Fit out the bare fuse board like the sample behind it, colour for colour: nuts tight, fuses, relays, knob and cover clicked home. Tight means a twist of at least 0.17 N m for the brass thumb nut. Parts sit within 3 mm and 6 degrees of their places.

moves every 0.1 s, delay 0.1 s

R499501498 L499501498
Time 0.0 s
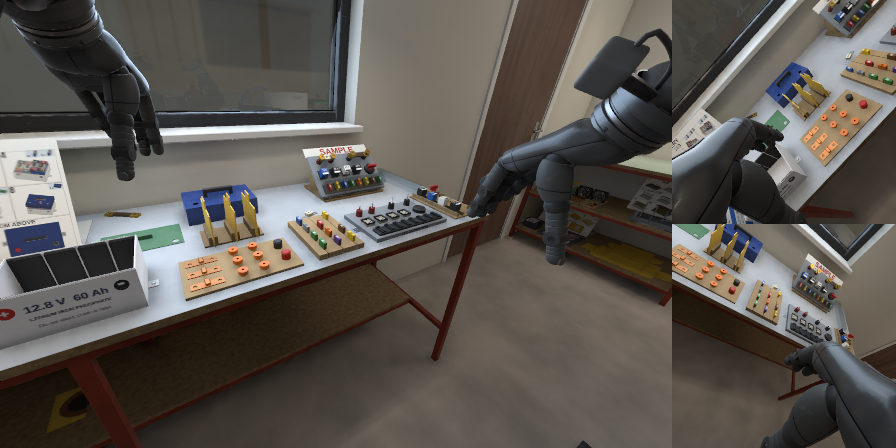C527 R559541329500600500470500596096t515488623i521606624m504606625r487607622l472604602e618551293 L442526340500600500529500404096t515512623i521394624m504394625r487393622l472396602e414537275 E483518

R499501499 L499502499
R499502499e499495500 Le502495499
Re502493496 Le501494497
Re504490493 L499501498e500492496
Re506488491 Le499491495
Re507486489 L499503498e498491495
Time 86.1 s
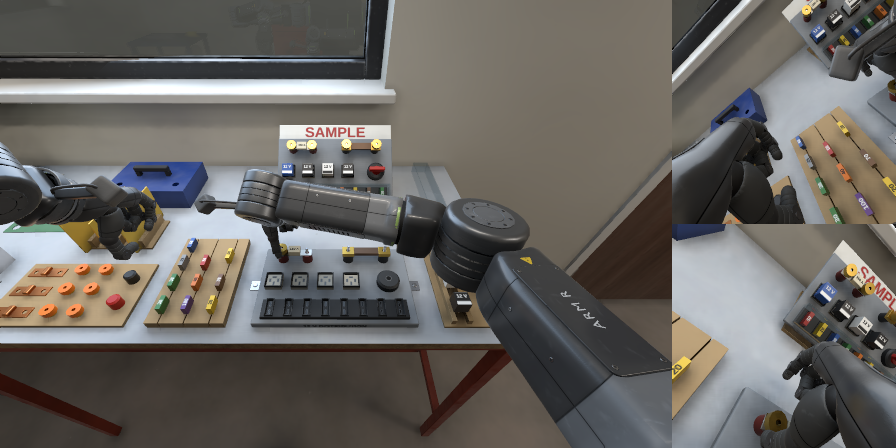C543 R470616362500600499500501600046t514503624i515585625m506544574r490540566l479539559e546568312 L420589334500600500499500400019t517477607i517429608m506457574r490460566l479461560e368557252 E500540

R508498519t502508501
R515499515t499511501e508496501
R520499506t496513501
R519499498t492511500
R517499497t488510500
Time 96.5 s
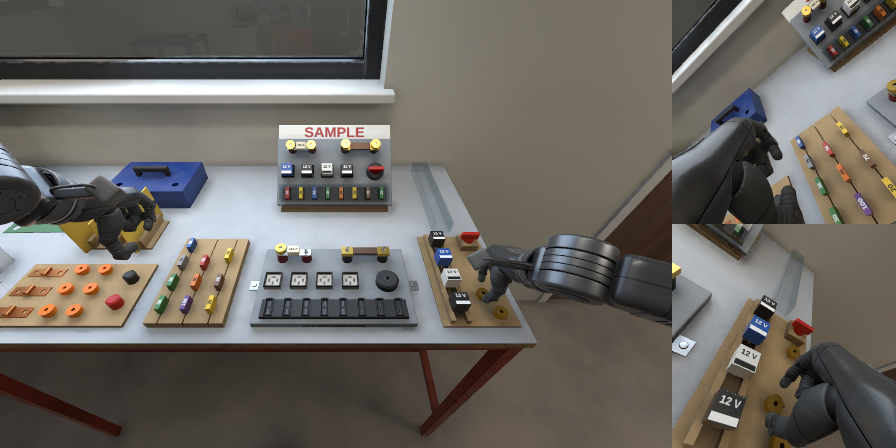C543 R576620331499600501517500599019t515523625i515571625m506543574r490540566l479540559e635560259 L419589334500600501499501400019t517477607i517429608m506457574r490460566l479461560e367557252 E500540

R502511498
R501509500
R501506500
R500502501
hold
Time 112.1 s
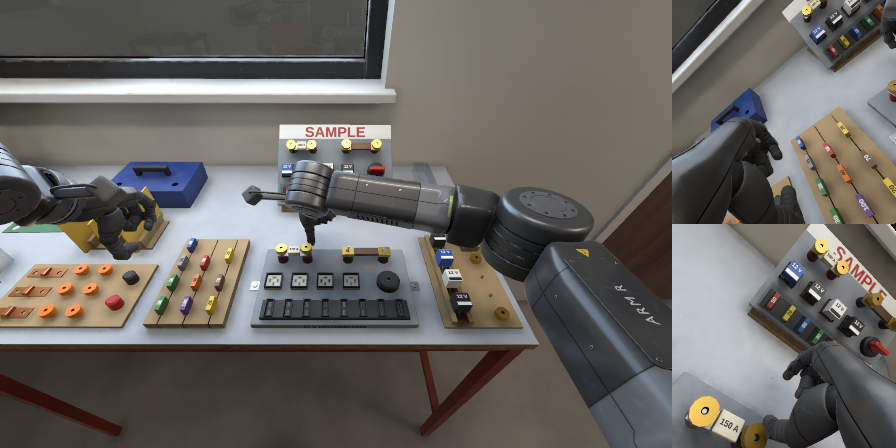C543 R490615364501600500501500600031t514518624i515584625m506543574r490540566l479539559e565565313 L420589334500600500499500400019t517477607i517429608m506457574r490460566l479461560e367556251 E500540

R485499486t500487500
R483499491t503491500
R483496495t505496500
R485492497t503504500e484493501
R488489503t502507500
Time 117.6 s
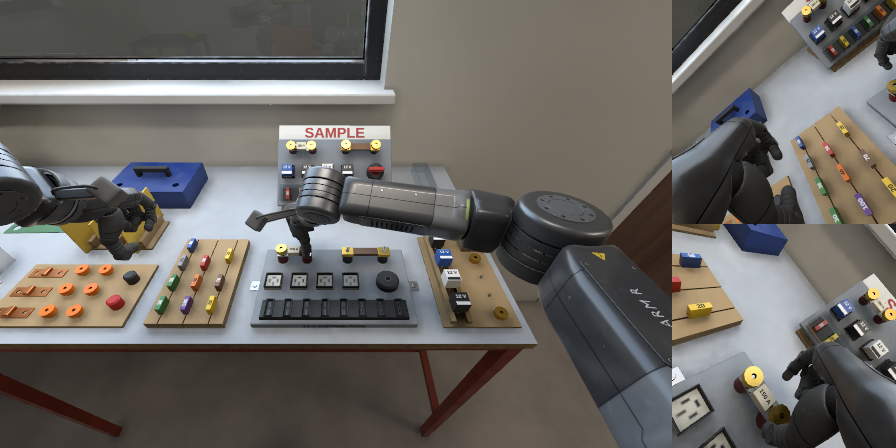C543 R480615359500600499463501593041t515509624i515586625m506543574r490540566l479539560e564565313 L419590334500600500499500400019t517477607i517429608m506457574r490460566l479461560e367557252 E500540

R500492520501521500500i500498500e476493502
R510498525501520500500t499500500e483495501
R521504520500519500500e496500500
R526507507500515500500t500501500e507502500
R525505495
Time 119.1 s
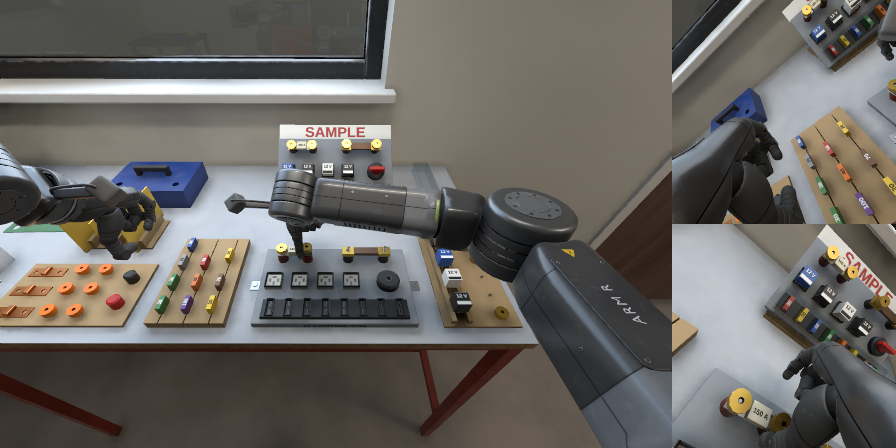C543 R482615360500600499500501600045t515503624i515585625m506543574r490540566l479539560e558564314 L420589334500600500499500400019t517477607i517429608m506457574r490460566l479461560e368557252 E500540

R505499522t499505500
R515505517
R521507505e517501500
R525506495
R523506489t493504500
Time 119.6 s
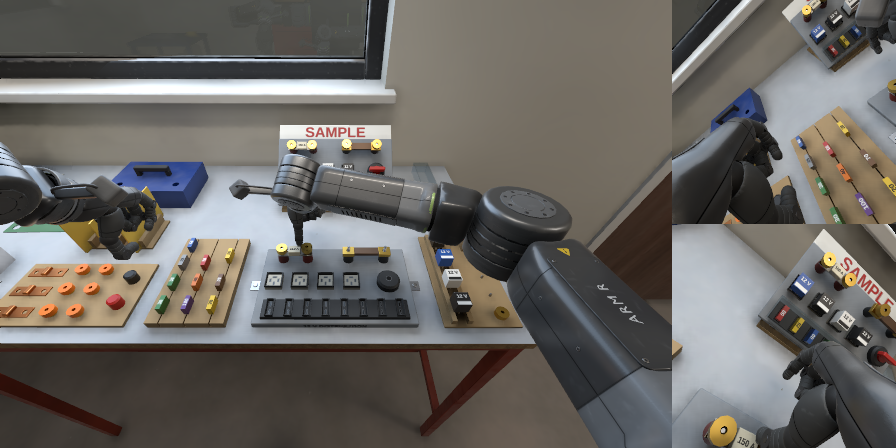C543 R485614367499600499500501600042t524507624i515585625m506543574r490540566l479539560e562564314 L420589334500600501499501400019t517477607i517429608m506457574r490460566l479461560e368557252 E500540

R517507486t487501500
R509507485t484496501
R501507485t476492501
R495507486t478486501
R491507488t471481500
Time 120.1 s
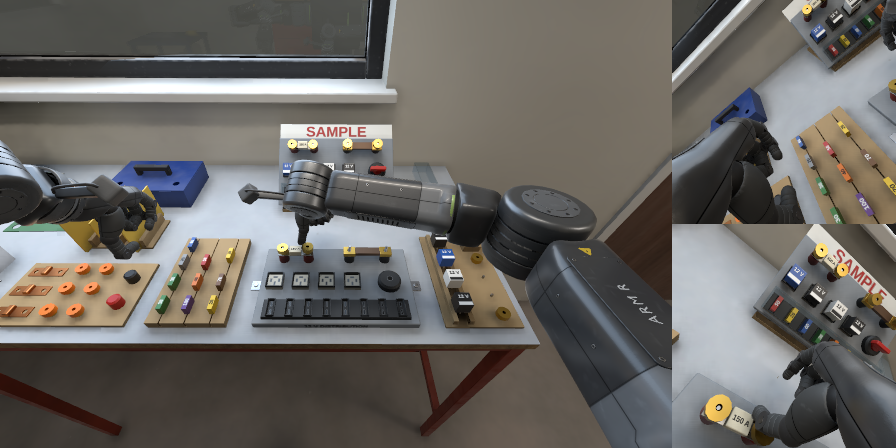C543 R487614362498600500502500600024t530524622i515585625m506543574r490540566l479539560e564564313 L420589334500600500499500400019t517477607i517429608m506457574r490460566l479461560e368556252 E500540

R490505491t474476500
R490500493t474477498
R493498503t478481497
R496495519t495495499
R504500525t512506502
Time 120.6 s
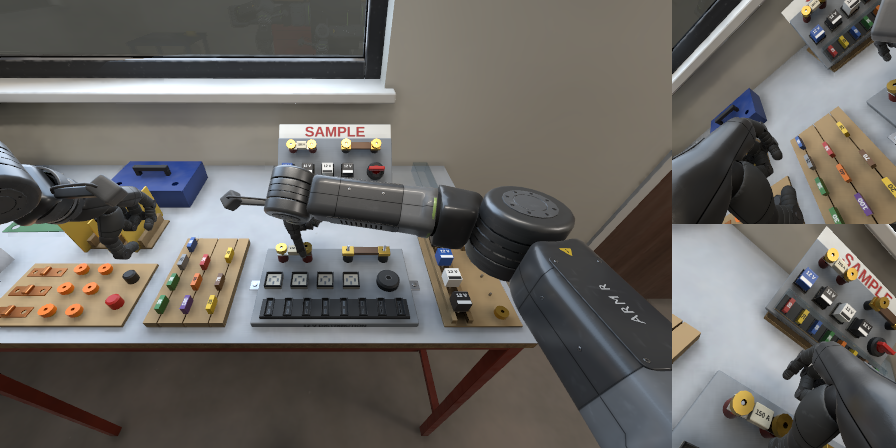C543 R481614362500600499501501600050t498499621i515585625m506543574r490540566l479539560e557564314 L420589334500600500499500400019t517477607i517429608m506457574r490460566l479461560e367556252 E500540

R514507518t514512503e506500500
R522511507t514517502
R526511500t513522501
R522512494t508525500
R515512491t502525499
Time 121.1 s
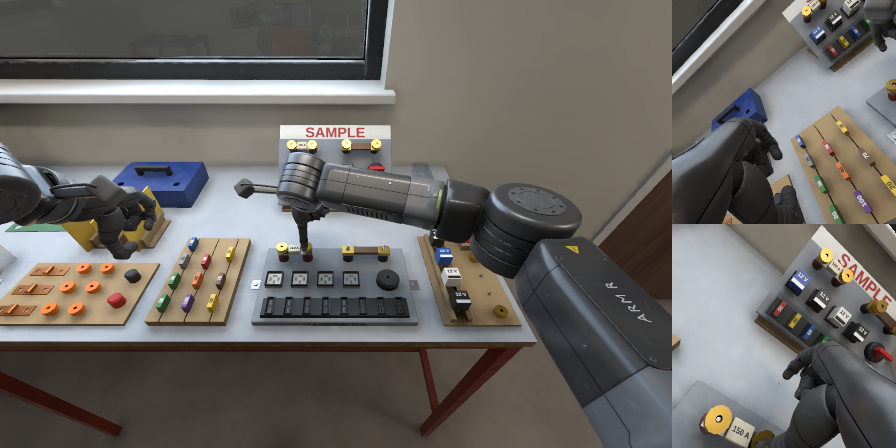C543 R487613366499600498500502600051t521497624i515585625m506543574r490540566l479539560e564564315 L420589334500600501499501400019t517477607i517429608m506457574r490460566l479461560e368557253 E500540

R506512490t497524499
R497512491t494522499
R492511492t492519499
R488512495t491516499
R487509497t494513500
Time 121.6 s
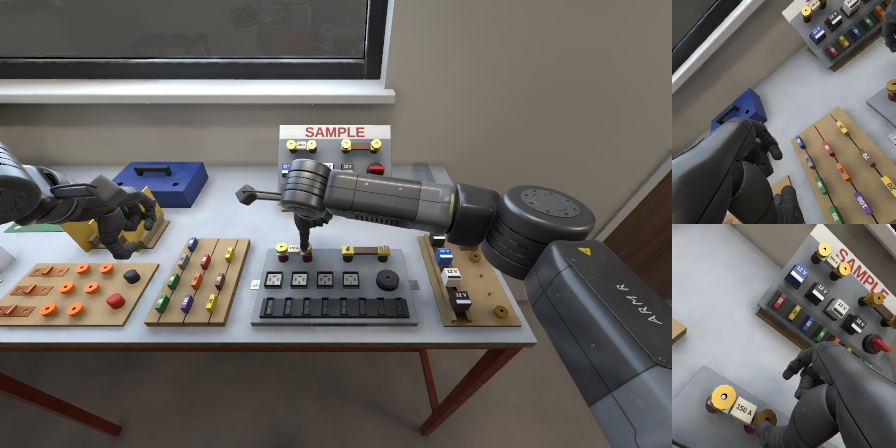C543 R486613361498600498500502600035t518514623i515585625m506543574r490540566l479539560e563564314 L420589334500600501499501400019t517477607i517429608m506457574r490460566l479461560e367557253 E500540

R486503499
R488500508t502508501
R492499522t506506501
R502503527t507506501e492498500
R513508518t504499501
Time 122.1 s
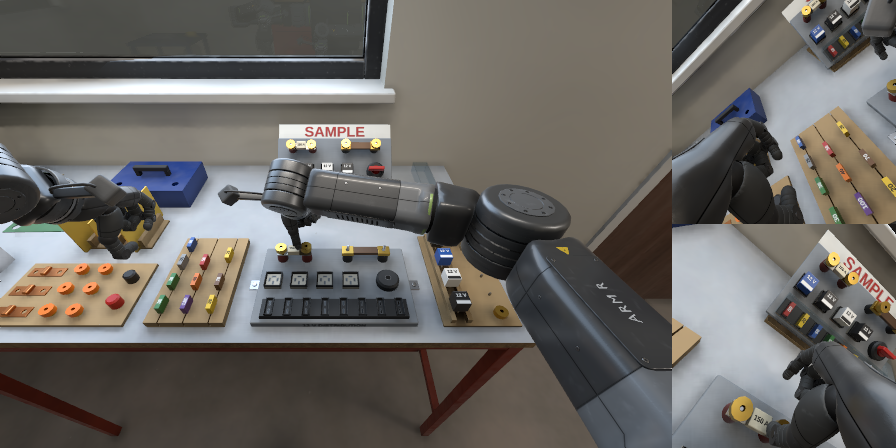C543 R481613365500600498500502600028t513520624i515585625m506543574r490540566l479539560e556564314 L419589334500600500499500400019t517477607i517429608m506457574r490460566l479461560e368556252 E500540

R521509504t502490501
R523506494t500489500
R519500489
R511500485t497491500
R502500482t497488500
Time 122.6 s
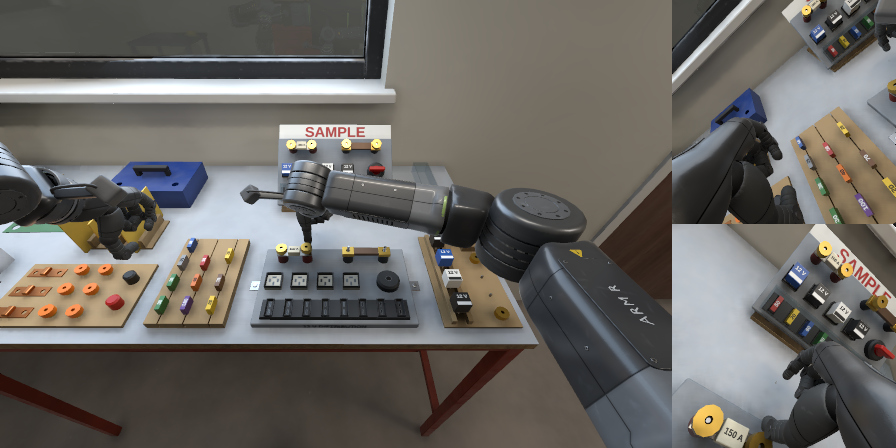C543 R489616366500600500501500600030t516518624i515585625m506543574r490540566l479539560e565565313 L420589334500600500499500400019t517477607i517429608m506457574r490460566l479461560e367556251 E500540

R492499482t499486500
R485499485t502487500
R481499490t505490500
R481496494t507496500
R483491497t505501500
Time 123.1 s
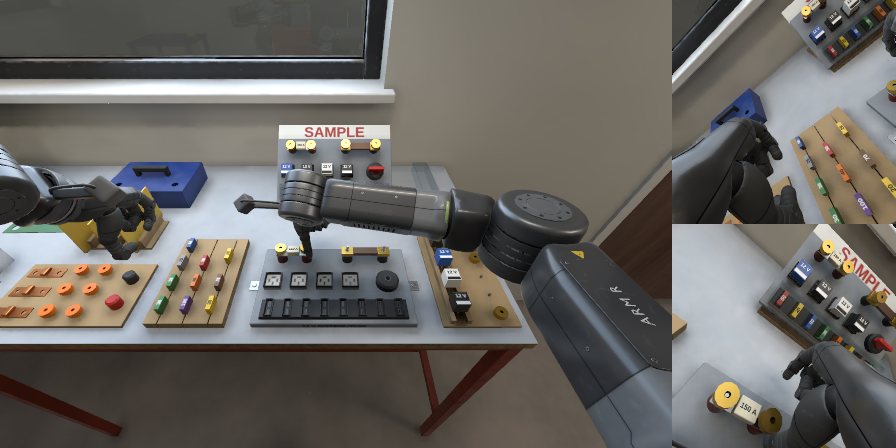C543 R485616361500600500500500600046t514503624i515585625m506543574r490540566l479539560e561566314 L419589334500600501499501400019t517477607i517429608m506457574r490460566l479461560e367557252 E500540

R489489506t501505500e484491501
R496492521t499506500
R505499526
R515508519
R521510505
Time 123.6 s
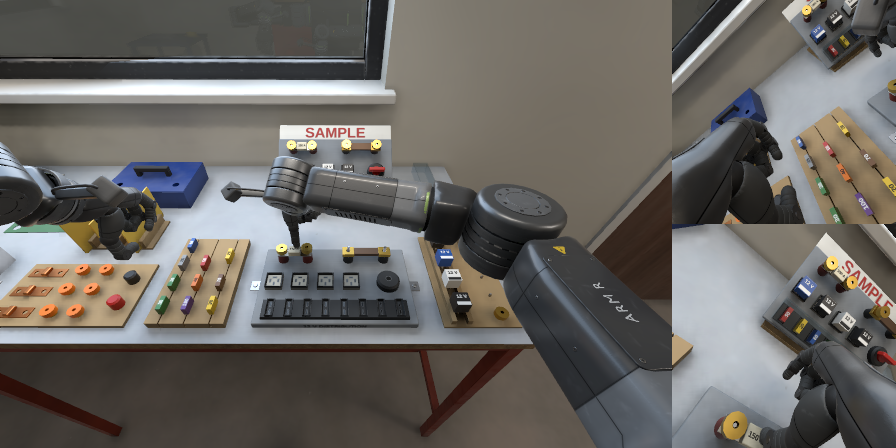C543 R482614367500600499500501600041t515508624i515585625m506543574r490540566l479539560e557564314 L420590334500600500499500400019t517477607i517429608m506457574r490460566l479461560e368557252 E500540

R523507495
R518502488
R512502484
R502501482t496492500
R492500482t498490500
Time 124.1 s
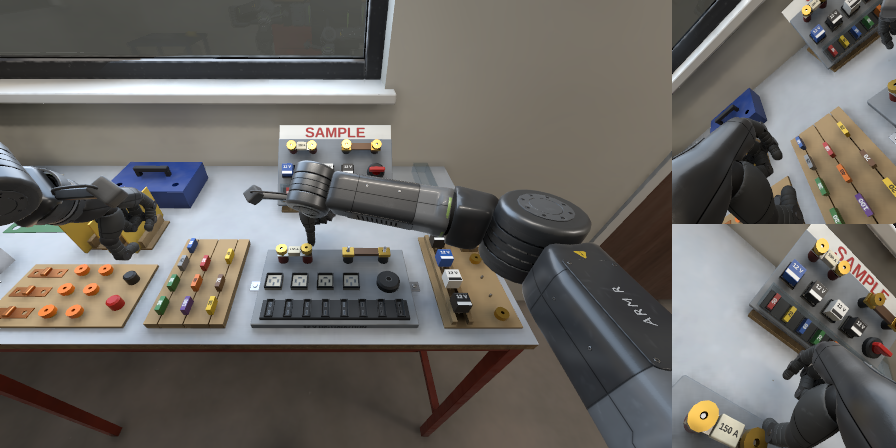C543 R490616365500600500501500600033t514516624i515585625m506543574r490540566l479539560e565566313 L420590334500600500499500400019t517477607i517429608m506457574r490460566l479461560e367557251 E500540

R488499486t501489501e491497501
R490499491t505490501
R494498496t509494501
Rt510499501
Rt509502500
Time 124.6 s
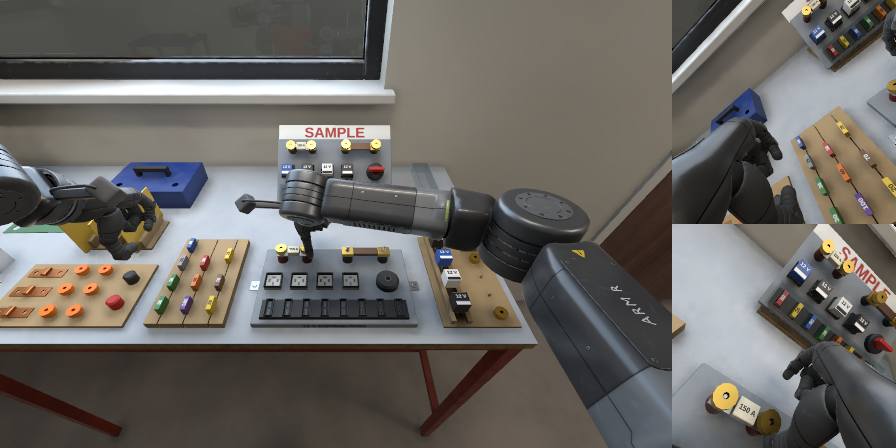C543 R487616362500600500500500600047t511502624i515585625m506543574r490540566l479539560e563565313 L419589334500600501499501400019t517477607i517429608m506457574r490460566l479461560e367557252 E500540

Rt507505500
Rt506507500
Rt505508500
Rt504509500
Rt503510500
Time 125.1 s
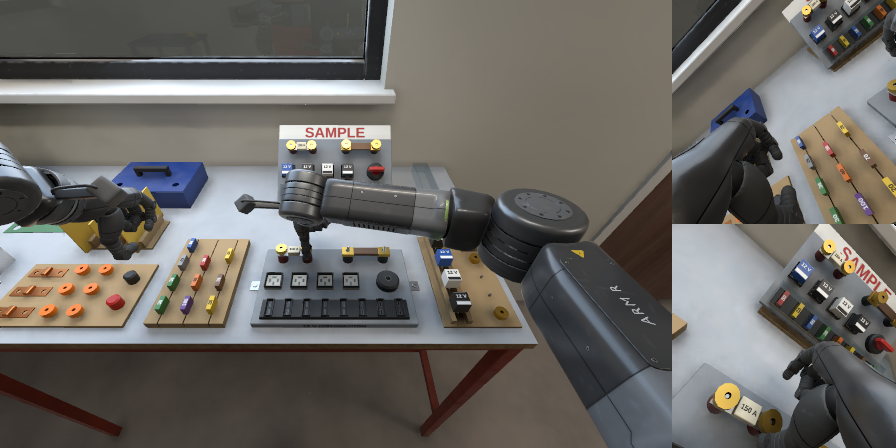C543 R487617361500600499500501600047t517502624i515585625m506543574r490540566l479539560e563565314 L419589334500600500499500400019t517477607i517429608m506457574r490460566l479461560e367557252 E500540

Rt502511500
Rt502512500
R498497500t502513500
R492496498t502514500
R487494497t502515500
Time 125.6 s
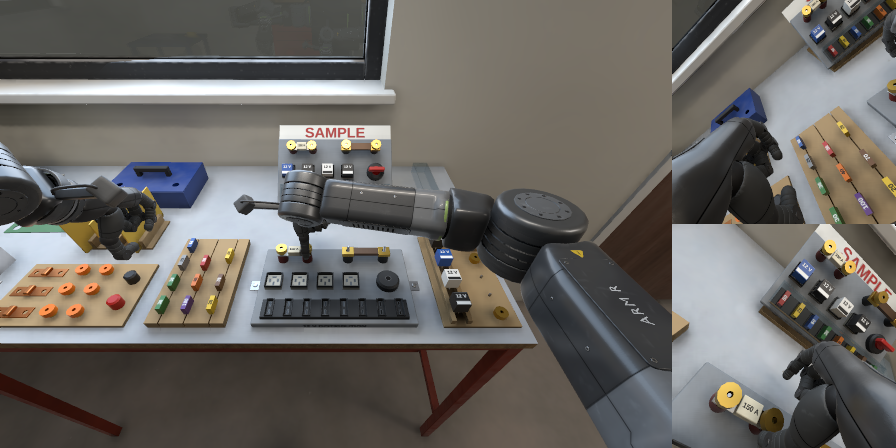C543 R486616361500600499500501600043t516505624i515585625m506543574r490540566l479539560e562565314 L419589334500600501499501400019t517477607i517429608m506457574r490460566l479461560e367557252 E500540

R484489498t502514500
R487488504t501511500
R493489518t503510500
R502497524t500499500
R514504519t498492500
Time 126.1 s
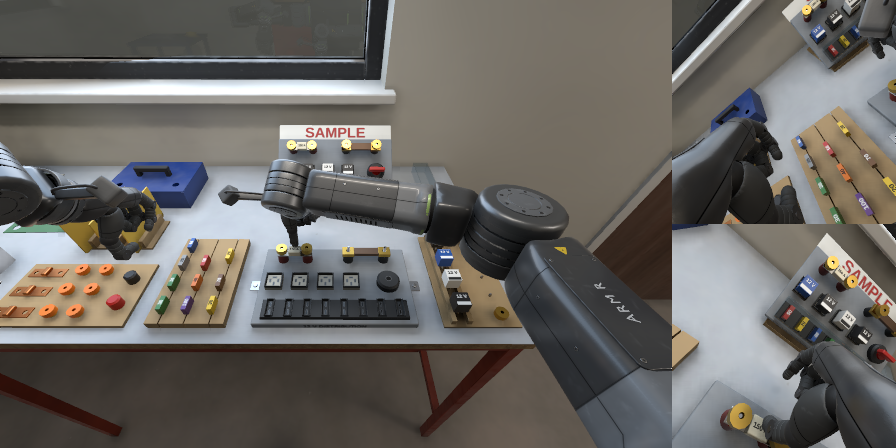C543 R481613366500600499500501600030t517519624i515585625m506543574r490540566l479539560e557564314 L420590334500600500499500400019t517477607i517429608m506457574r490460566l479461560e368557252 E500540

R520508506t498491500
R523506495501500500500
R519501488t499497500e519498500
R512501484t497494500
R503501483t496490500
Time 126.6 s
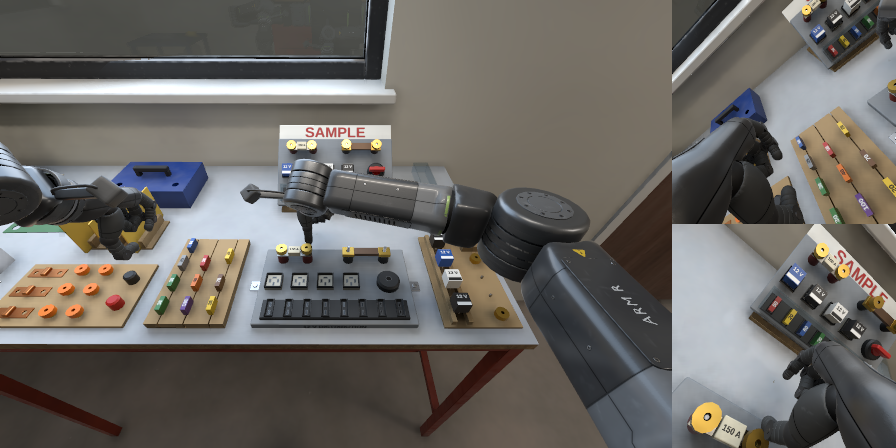C543 R490615365500600500501500600030t516518624i515585625m506543574r490540566l479539560e565564313 L420589334500600500499500400019t517477607i517429608m506457574r490460566l479461560e367556251 E500540

R493500483t498487500
R486500485t501486500
R482500488t504487500
R481498492t508492501
R482493496t507498501
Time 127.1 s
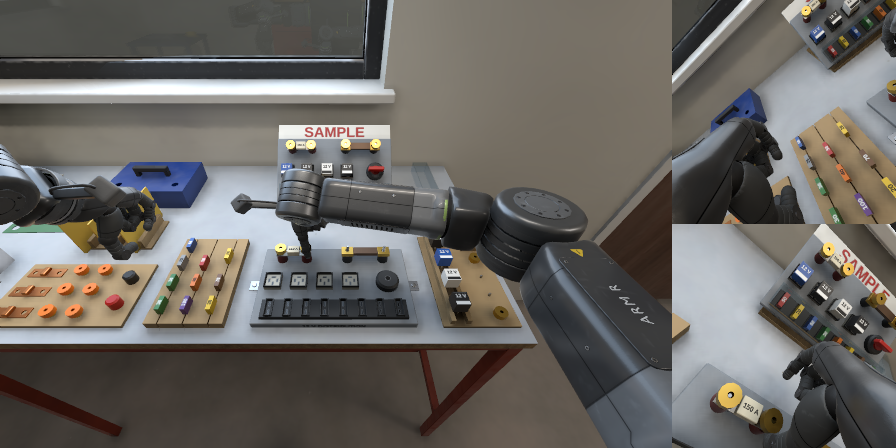C543 R484615360500600500500500600047t514502624i515585625m506543574r490540566l479539560e561565314 L419589334500600501499501400019t517477607i517429608m506457574r490460566l479461560e367557252 E500540

R487491504t502505501
R494492518t500507500
R503498526t499507500
R514505521
R521508509
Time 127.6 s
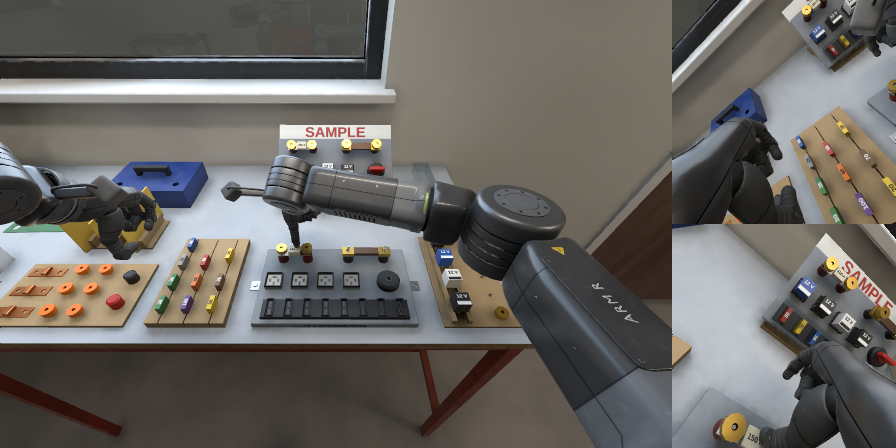C543 R482614367500600500500500600041t516508624i515585625m506543574r490540566l479539560e557564313 L420589334500600500499500400019t517477607i517429608m506457574r490460566l479461560e368557252 E500540

R524506497e524501499
R521504489t497500500
R514502484t496496500
R505502483t495492500
R493501482t497490500
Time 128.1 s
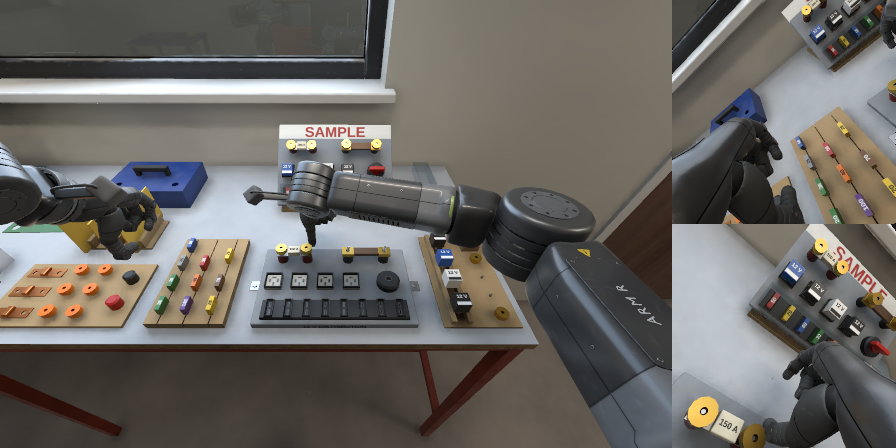C543 R490616364500600500500500600033t513516624i515585625m506543574r490540566l479539560e565565313 L420589334500600500499500400019t517477607i517429608m506457574r490460566l479461560e367556251 E500540

R485500484t500489500
R481499487t503491500
R480496492t508494500
R482491496t509500500
R486489504t504503500
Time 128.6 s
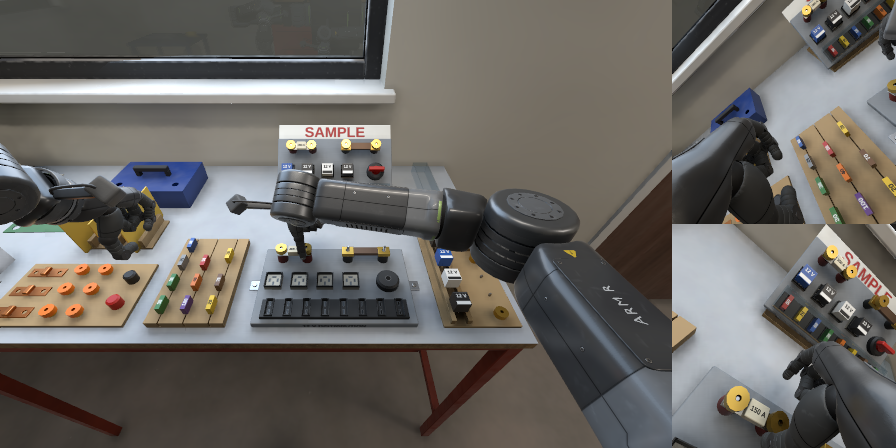C543 R482615360500600500500500600045t515504624i515585625m506543574r490540566l479539560e559565314 L419589334500600500499500400019t517477607i517429608m506457574r490460566l479461560e367557252 E500540

R494492517t501505500
R502498525t499505500
R513505520e503500500
R520508507
R524505495
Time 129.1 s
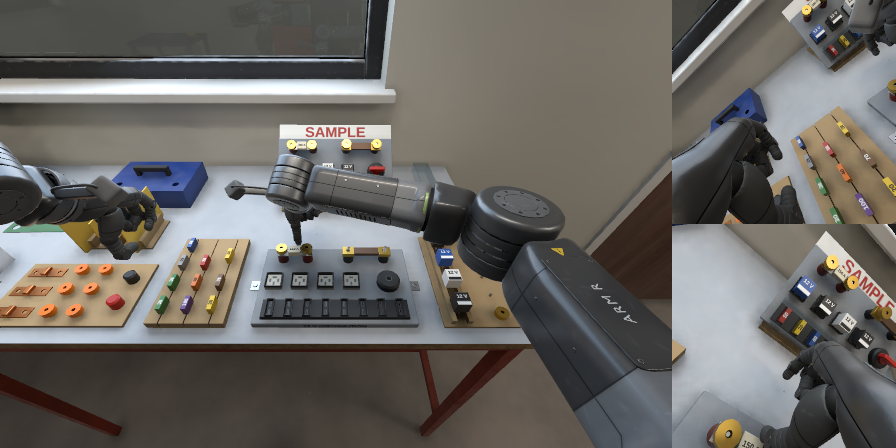C543 R484615368500600500500500600039t516510624i515585625m506543574r490540566l479539560e559564313 L420589334500600500499500400019t517477607i517429608m506457574r490460566l479461560e368557252 E500540

R521501489
R514500485t497495501
R504501483t496490501
R494502482t496487501
R487502483t498484500
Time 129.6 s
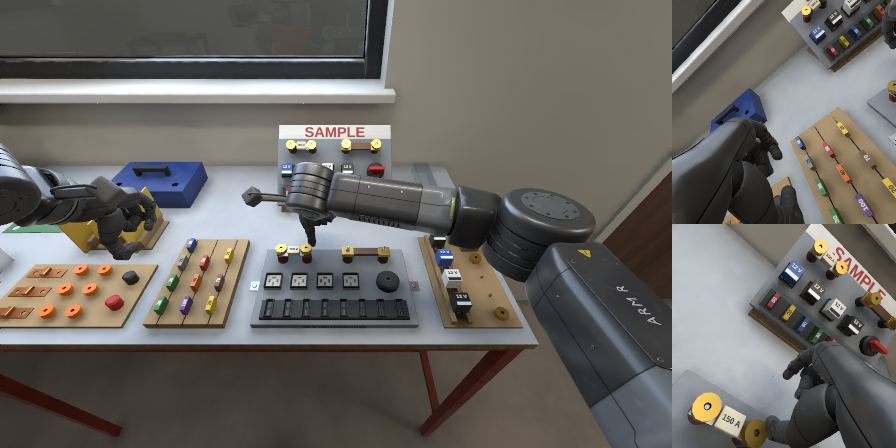C543 R489615363500600500501500600031t511518624i515585625m506543574r490540566l479539560e564565313 L419589334500600500499500400019t517477607i517429608m506457574r490460566l479461560e367556251 E500540

R482502487t502483500
R479499491t508487500
R481493496t510495501
R486489503t505503501
R493491516t501507500e485491501
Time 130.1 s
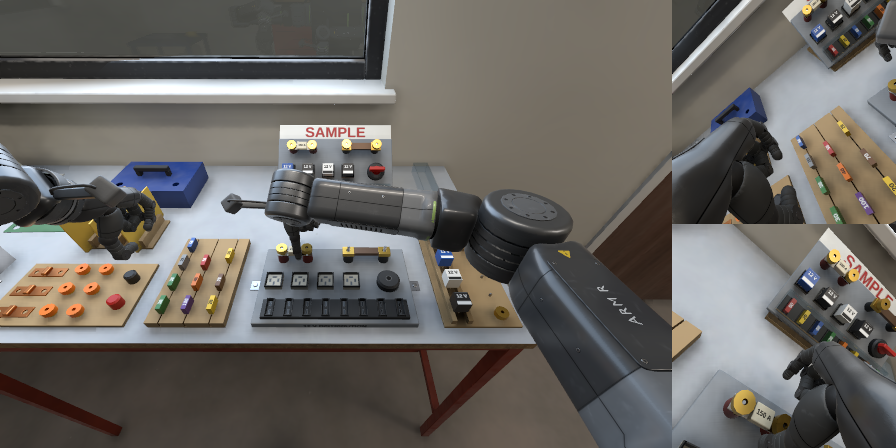C543 R481614361500600500500500600047t516501624i515585625m506543574r490540566l479539560e558565314 L420590334500600500499500400019t517477607i517429608m506457574r490460566l479461560e368557252 E500540

R502497523t500508500
R514505520t499505500
R522509509
R525508497
R523509490t497503500
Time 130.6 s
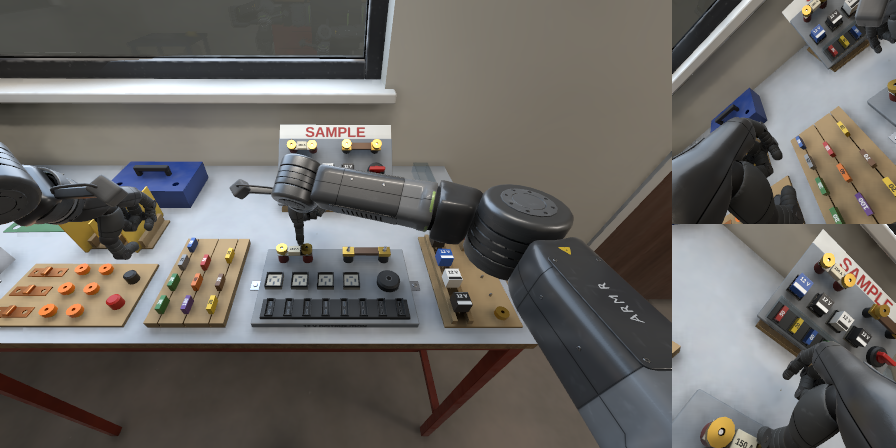C543 R486614368499600500500500600038t522511624i515585625m506543574r490540566l479539560e561564314 L420589334500600501499501400019t517477607i517429608m506457574r490460566l479461560e368557252 E500540

R517508485t492499500
R506504483t493492500
R494502482t494488500
R486500484t498487500
R481499488t501488500
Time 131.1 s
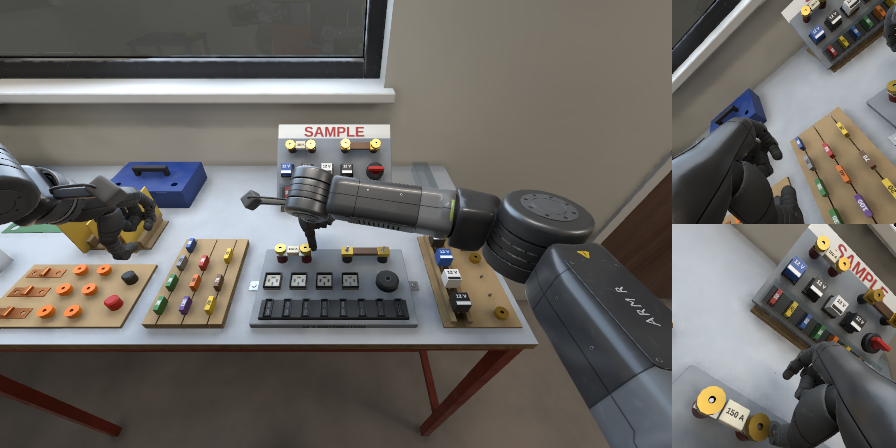C543 R487616362500600500500500600038t508511624i515585625m506543574r490540566l479539560e563566313 L419589334500600500499500400019t517477607i517429608m506457574r490460566l479461560e367556251 E500540

R482497493t505492500
R483492497t508498501
R487488504t506502501e484491501
R493490517t503505500e484490501
R502497525t501506500
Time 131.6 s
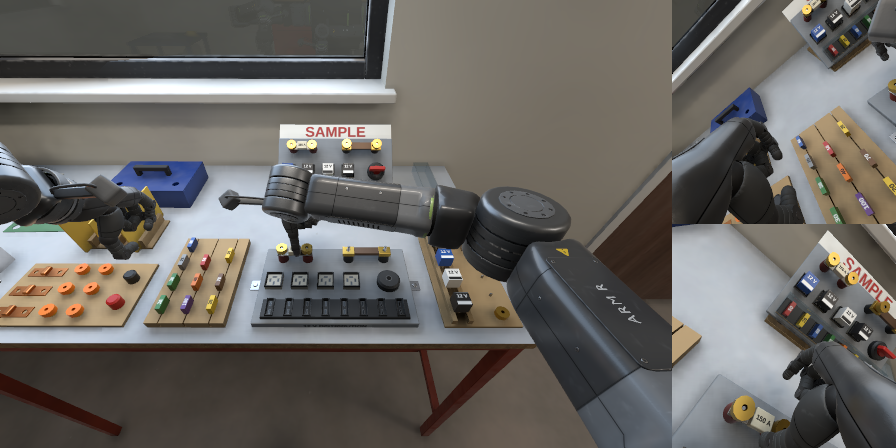C543 R481613363500600500500500600044t515505624i515585625m506543574r490540566l479539560e557564314 L420589334500600500499500400019t517477607i517429608m506457574r490460566l479461560e368557252 E500540

R513506519
R520509506
R524506494
R521502488
R514501484t496495500
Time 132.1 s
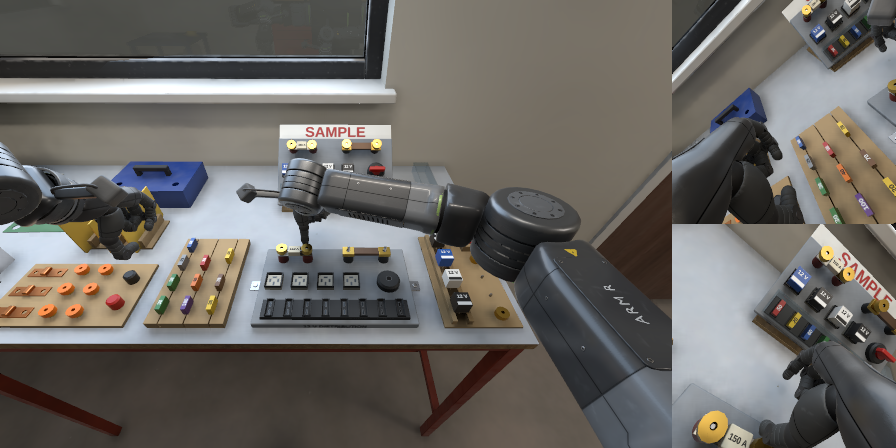C543 R488615367500600500500500600032t519517624i515585625m506543574r490540566l479539560e563565313 L420589334500600500499500400019t517477607i517429608m506457574r490460566l479461560e368556252 E500540

R504501482t495490500
R494501482t497487500
R488501485t500486500
Rt504488500
hold
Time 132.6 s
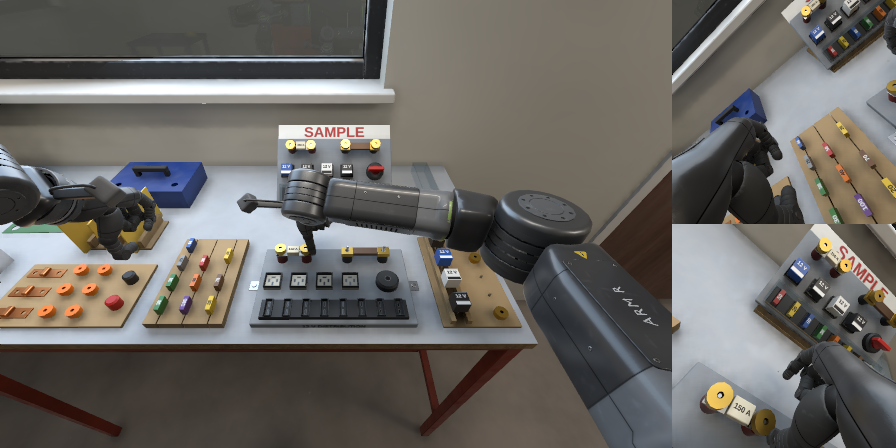C543 R487616361500600500500500600044t510504624i515585625m506543574r490540566l479539560e563566313 L419589334500600501499501400019t517477607i517429608m506457574r490460566l479461560e367557252 E500540

Rt507498501
Rt505502501
R501499499t504504501
Rt502505500
Rt501506500
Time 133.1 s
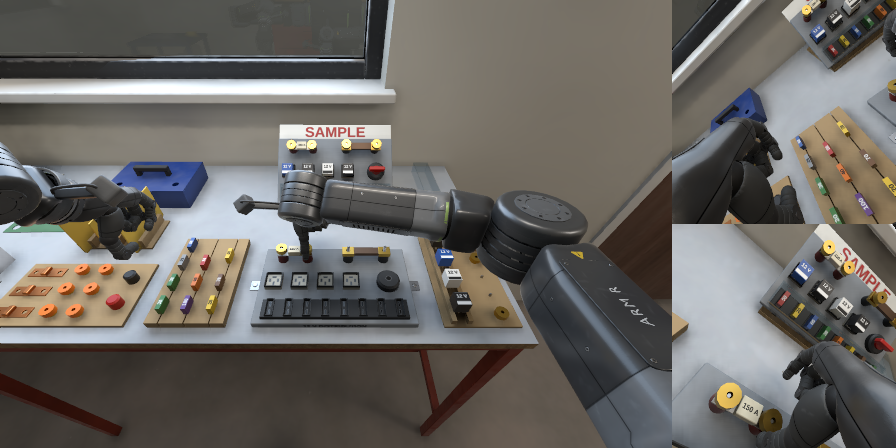C543 R486616361500600500500500600046t517503624i515585625m506543574r490540566l479539560e563566313 L420589334500600500499500400019t517477607i517429608m506457574r490460566l479461560e367557252 E500540

R500499499t500507500
Rt499507500
R500499500t499508500
Rt499508500
Rt500509500
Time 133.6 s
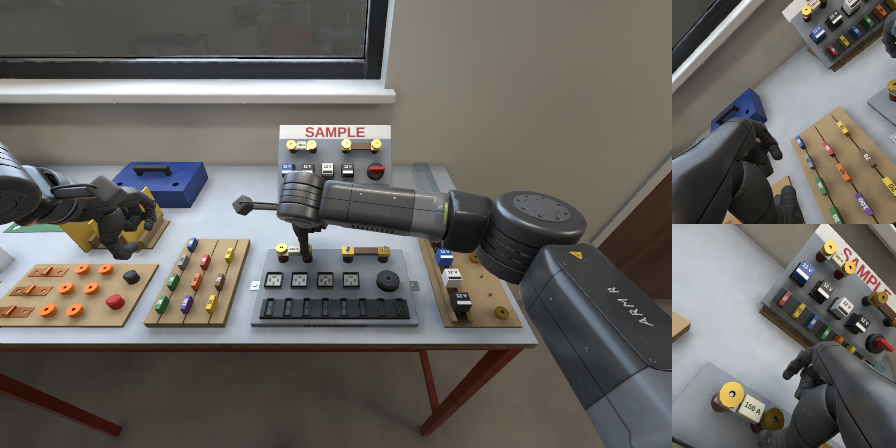C543 R486616361500600500500500600044t515505624i515585625m506543574r490540566l479539560e563566313 L420589334500600501499501400019t517477607i517429608m506457574r490460566l479461560e367557252 E500540

R501499500t500510500
R497499495500496500500
R493499489500490500500t500505500i500498500
R499498488500484500500t501500500i500495500e514497499
R510498489500480501500t500496500i500493500e527497498
R513498491500478501500t500496500i500489500e529497497
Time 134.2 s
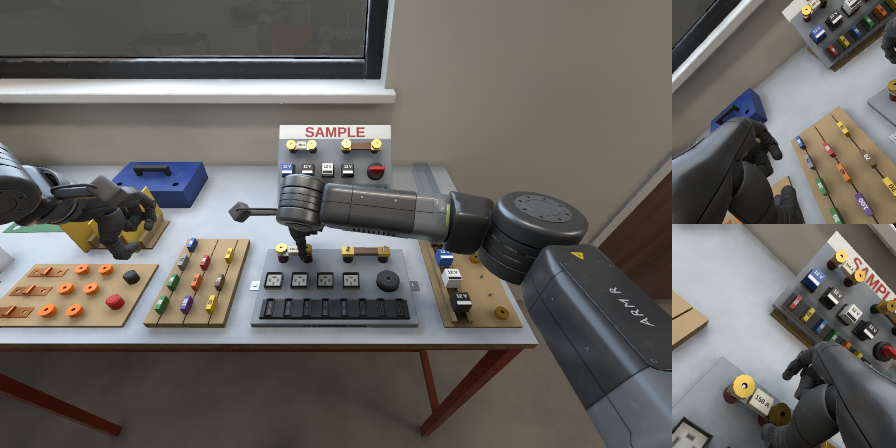C543 R485616357500600500485500599038t515510624i515581625m506543574r490540566l479539560e568565313 L420589334500600500499500400019t517477607i517429608m506457574r490460566l479461560e368557252 E500540

R506499489500478501500t500504500i500498500
R498499492500478500500t500501500i499500500
R495500494500479500500t500507500i500497500
R496500498500485500500t500510500
Rt500512500i500495500
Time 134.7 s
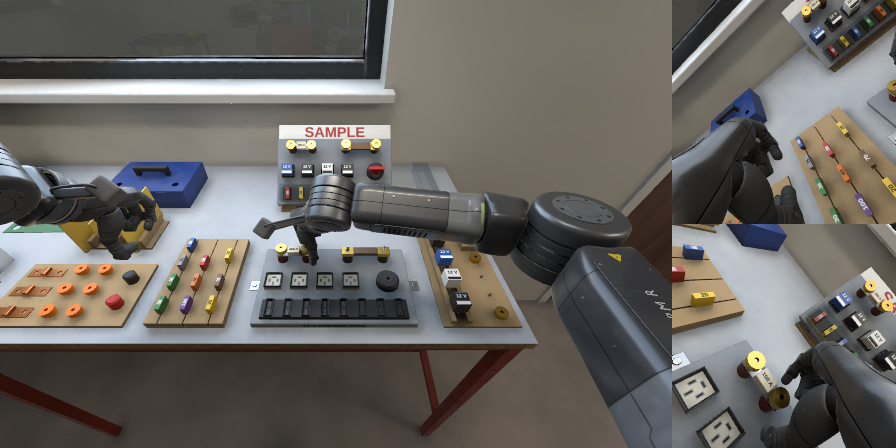C543 R486616354500600500452500588032t515512624i515574625m506543574r490540566l479539560e575566312 L419589334500600500499500400019t517477607i517429608m506457574r490460566l479461560e367557252 E500540

Rt500505500i500495500m500500499r500500499l500500499
Rt500499500i500499500m500501500r499500500l501500500
Rt500502500r499500500
R502498499t500507499i500493499m500500499r500500499l500500499
R504497500t500503500i500496500m500500501r501500500l500501500
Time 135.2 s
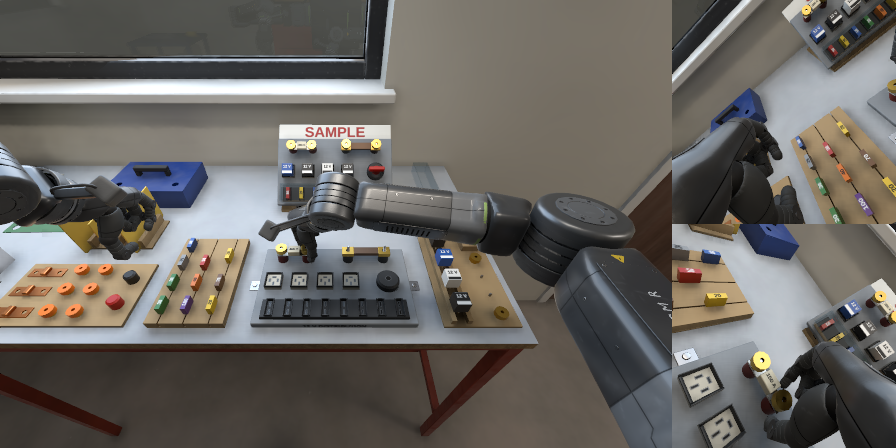C543 R485617354500600500449500586022t515520624i515571625m506544574r489540566l479539560e575566312 L420589334500600500499500400019t517477607i517429608m506457574r490460566l479461560e367557252 E500540

R505496500t500506500i500491500m500500501l500500501
Rt500510500i500503500m500500501r500500501l500500501
Rt500511500i500503500
Rt500504499i501492498m500500499r499500500l500500499
R500499499500504500500t501512495i503478494m500500497r500500497l501500497
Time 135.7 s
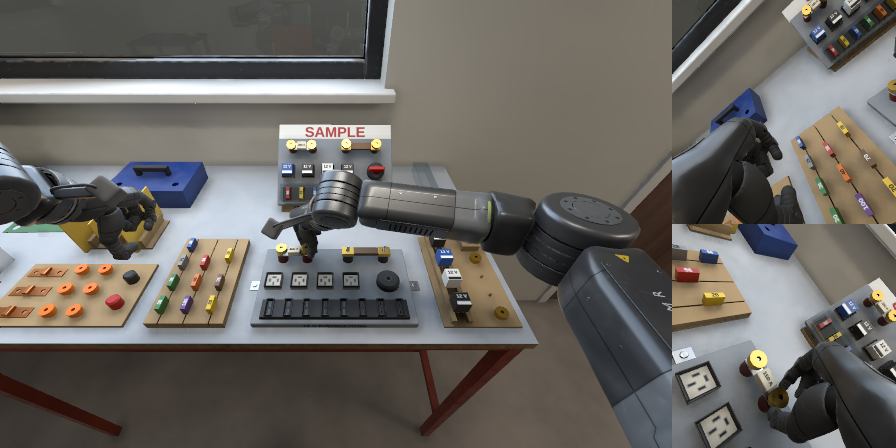C543 R487616354500600500449500586010t515531624i515568625m506544575r490540566l478539560e576565311 L420589334500600500499500400019t517477607i517429608m506457574r490460566l479461560e367557252 E500540

R500499499500514500500t503523490i505468488
R500499499500524500500t503527488i505469486m500500497r500500497
R501499498501530500500t504528488i505470487m500500497r500500497l501500497e479498504
R501499498501532500500m500500497r500500497
R502499499500531500500m500500497r500500497
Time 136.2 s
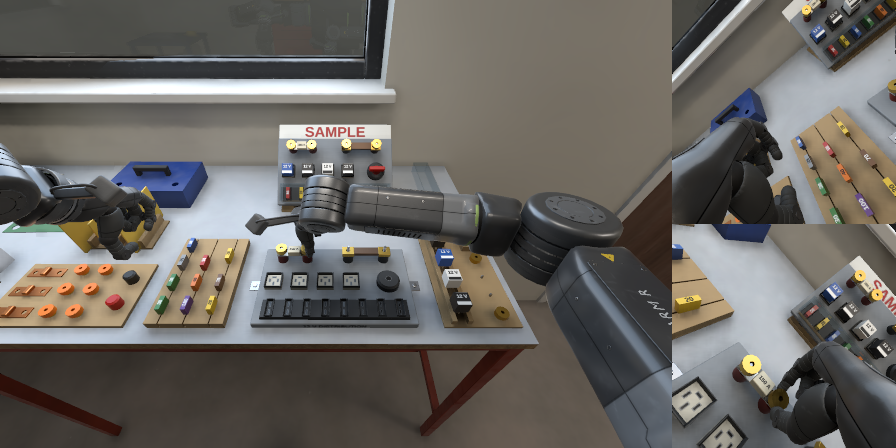C543 R486616354499600500478500598007t513532623i516563625m506544570r490540562l479539556e569565313 L420589334500600500499500400019t517477607i517429608m506457574r490460566l479461560e367557252 E500540

R502499499500531500500t508527489m500500497r500500497l500500498
R502499499500531499500
R502498498500531499500t509528488m500500497r500501497l500500498
R502498499500531499500e469501499
R502498499500528500500m500500497l500501498
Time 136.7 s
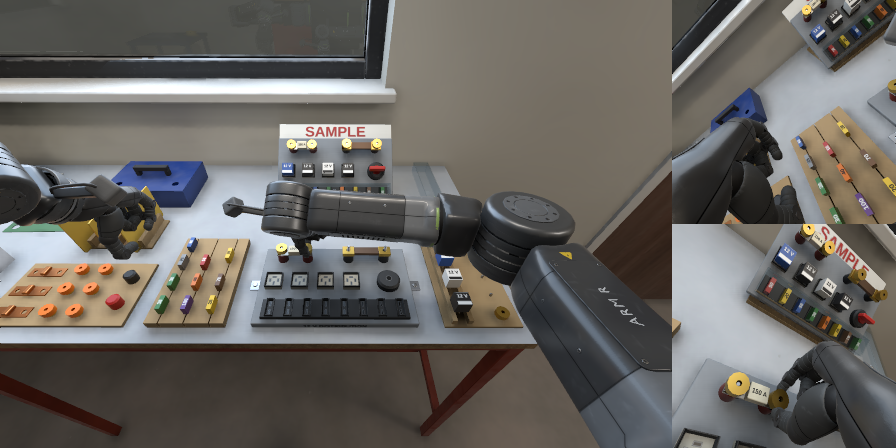C543 R487616354500600501529500596007t511531623i517563625m507544566r490540558l479539553e556567313 L420589334500600500499500400019t517477607i517429608m506457574r490460566l479461560e368556252 E500540

R502498498500522500500e478495499
R502498498500515500500t513529488m500501498r499501499l500501499
R503498498500511499500e487491500
R502498498499511499500
R502498498499511500500t515528488r500502499l500501499
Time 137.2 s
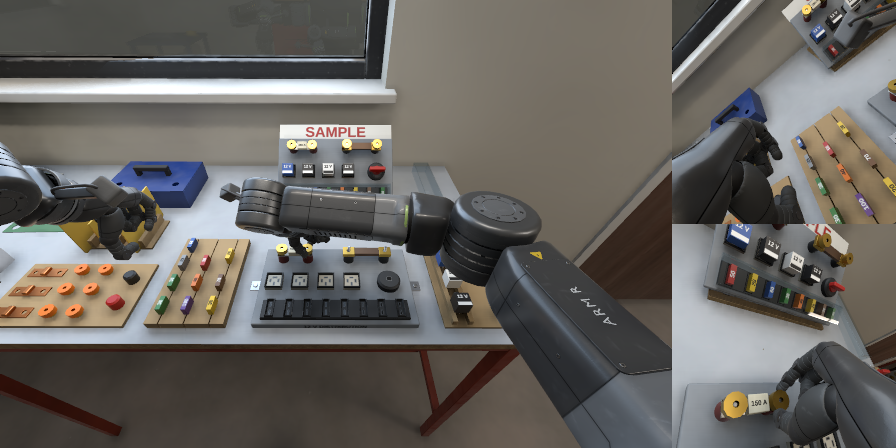C543 R487616354500600501556499583007t509531623i517562625m507545563r490541557l478541551e549565313 L420589334500600500499500400019t517477607i517429608m506457574r490460566l479461560e368556252 E500540

R501499498500497500500
hold
Rt516528488
R501498499500500500500
hold
